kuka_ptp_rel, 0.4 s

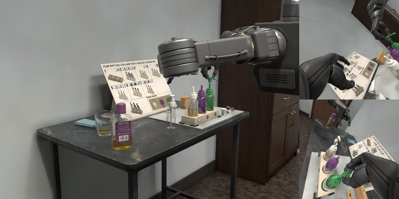R joints 112 60 -111 127 85 -46 22, 442 -128 205, -2 2 -100, 66 75 0, 14, tips 13 24 104, 21 50 106, 6 52 105, -8 36 47, -18 35 43. L joints 76 77 -90 134 10 -16 71, 474 140 222, 48 -43 -77, -57 52 -64, 25, tips 6 -21 104, 17 -79 105, 5 -37 53, -9 -36 47, -18 -35 42. Torso joints 653. Base. Camera -310 1153 397, 65 -73 -20, -75 -66 -1

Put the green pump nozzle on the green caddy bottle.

R: PTP_REL {A1 -0.38, A2 -0.50, A3 -0.48, A4 0.74, A5 -3.18, A6 -0.22, A7 1.46}
R: GRIP(0.0)
L: GRIP(24.6)
